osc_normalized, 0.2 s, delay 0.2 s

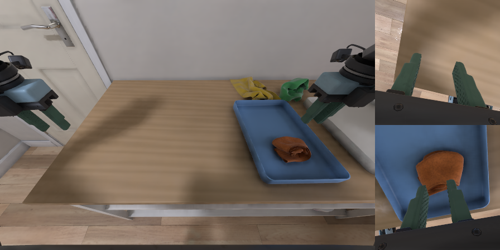R 481 -348 898, 0 0 -100, 0 -100 0, 26. L 461 361 891, 0 0 -100, 8 -100 0, 45. Base. Head 0 49. Camera 240 0 1145, 66 0 -75, 0 -100 0

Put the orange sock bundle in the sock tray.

[-0.019, 0.037, -0.041, 0.007, -0.001, 0.063, 0.52, 0.000, 0.000, 0.000, 0.000, 0.000, 0.000, 0.19, 0.000, 0.000, 0.000, 0.000, 0.000]
